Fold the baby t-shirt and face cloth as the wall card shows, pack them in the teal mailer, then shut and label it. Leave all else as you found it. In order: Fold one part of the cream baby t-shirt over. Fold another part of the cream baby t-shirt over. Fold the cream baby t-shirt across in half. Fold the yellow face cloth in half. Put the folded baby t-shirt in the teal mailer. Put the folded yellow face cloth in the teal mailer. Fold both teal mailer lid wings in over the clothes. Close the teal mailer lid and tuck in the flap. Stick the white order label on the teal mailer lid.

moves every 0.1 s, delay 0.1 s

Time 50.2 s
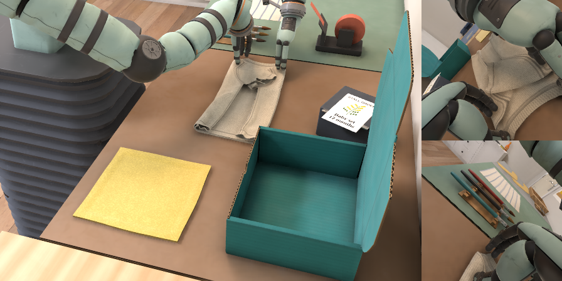C539 R517656529500600500536500593033t512516604i518562605m503562606e465613450 L544656522500600499520501598033t513483605i518438605m504438605e493611588

R499503499 L498503499
R499502499 L498502500
R499501499t501501500 L499501500
R499501499
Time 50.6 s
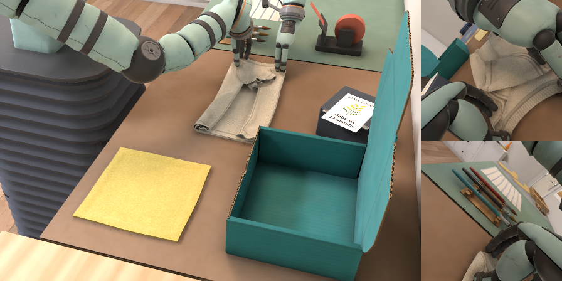C539 R517657529500600500536500593033t512516604i518562605m503562605e464614450 L544658522500600499520501598033t513483605i518438605m504438605e493612588

hold
hold
Rt501505500i500495500m500494500 L499500499t500494500i500504501m500504501
R498500498 L499500498
Ri500495500m500494500 L499500498t500494500i500505500m500504500
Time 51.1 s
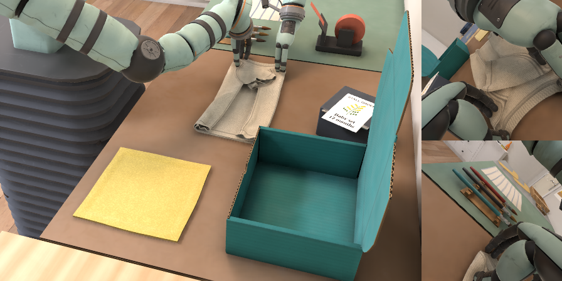C539 R517657529500600500536500593029t512518604i518560605m503559606e465614450 L544658522500600499520501598028t513481605i518440606m504440605e493612588

R499501498t500505500i500495500m500494500 L499501498t500495500i500507500m500505500
R499500498i500495500m500494500 L499501498t500496500i500507500m500505500
R498500497t500505500i500494500m500494500 L499500499t500496500i500506500m500504500
Rt501505500i500494500m500494500 L499501499t500495500i500507499m500505500
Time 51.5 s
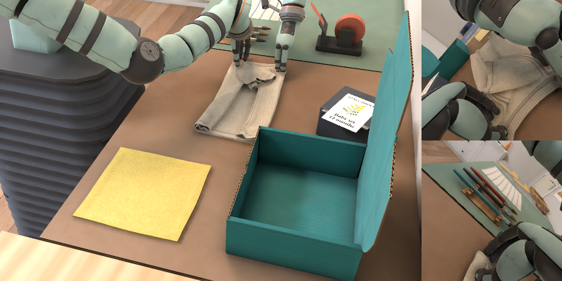C539 R517657528500600500536500593019t512521605i518554606m503552606e464614450 L543657521500600499520501598017t513475605i518446606m504446605e493612587

R498500498t501505500i500494500m500494500 L499501498t500495500i500508499m500505500
R498501497t501506500i500494500m500493500 Lt500495500
Rt501506500i500493500m501493499 L499501499t500495500i500506500m500504501
R499501498t501506500i500493499m501493499 L499501499t500495500i500506500m500504501
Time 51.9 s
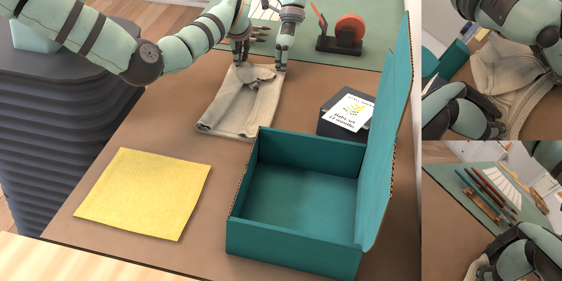C539 R516657528500600500536500593009t512525605i518548606m503546606e464614448 L543658520500600499520501598006t513470605i518453606m504451605e493612586

R499501498t501507500i500492498m500493499 L499501499t500494499i500506499m500505500
R499501498t501506498i499495498m500497498 Lt500493500i500507498m500506500
Rt502514496i499491497m500494497 Lm500505500
Rt502521493i498488495m501492496 Lt500493499m500505500
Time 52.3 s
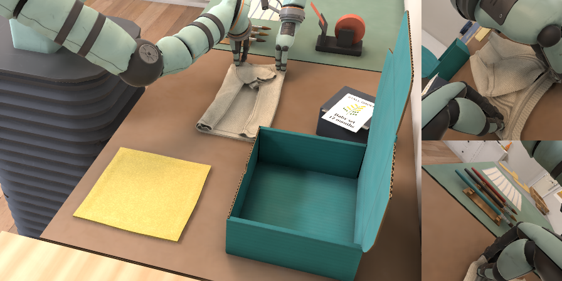C539 R516657527500600500536500593003t512527605i518542605m503543606e464615448 L543657520500600499520501598000t513466606i518459605m504456606e493612586

Rt503522492i498487494m501491496 Lt500493498i500501500m500501499
Lt501486496i499505498m500503498
Ri498487494 Lt502480493i498510496m500505497
Lt503476490i498513494m500506497
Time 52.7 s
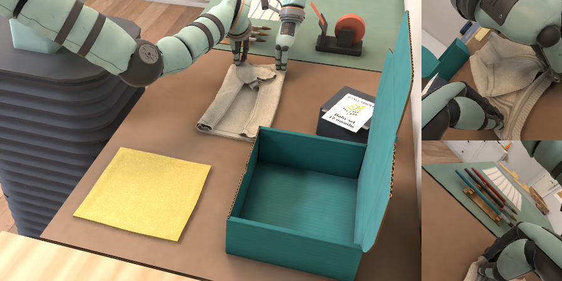C539 R516657527500600500536500593000t512529605i519541605m503542606e464615448 L543658520500600499520501598000t512464605i518458605m504458605e493612586

hold
hold
hold
L499495500499501500500t504481492
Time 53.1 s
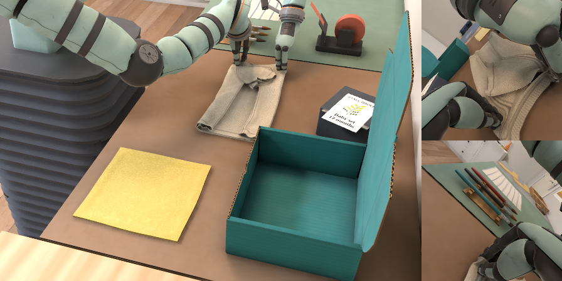C539 R516657527500600500536500593000t512529605i520540605m503542606e464615448 L543658520500600499520501598000t511459604i517458605m503460604e493612586

L499489500498502500500t503488495i500508496m500499499
L499488500498502501500t502507501i501492501m500492501
Rm501491496 L498489500498502501500t502521501i501484500m500483502
L498492500499502500500i500483500m499481502
